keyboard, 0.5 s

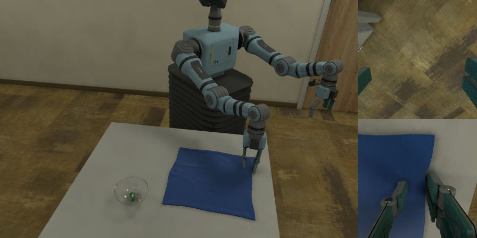R 288 812 889, -5 99 -13, 98 2 -21, 28. L 660 742 1170, 0 100 0, 81 0 58, 120. Camera 834, 0 55 83, 100 0 0

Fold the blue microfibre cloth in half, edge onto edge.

R> a9 f1 w2 x19
